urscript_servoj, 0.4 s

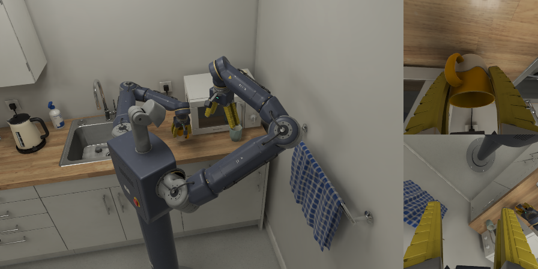R joints 127 29 -73 112 -95 135 -144, 351 -101 1403, 0 0 -100, -16 99 0, 110. L joints 93 65 -104 129 -149 118 -82, 454 412 998, 10 33 -94, -96 29 0, 73. Camera -364 -940 2176, 46 64 -61, 79 -61 -5
servoj([2.2096, 0.5069, -1.2672, 1.9585, -1.6636, 2.3539, -2.5148]) # right
rq_move(0) # right
servoj([1.6312, 1.1361, -1.8108, 2.2597, -2.5977, 2.0614, -1.4225]) # left
rq_move(86) # left

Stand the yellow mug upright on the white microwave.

servoj([1.8583, 1.1547, -1.7833, 2.2744, -2.4928, 2.1899, -1.6634]) # left
rq_move(104) # left
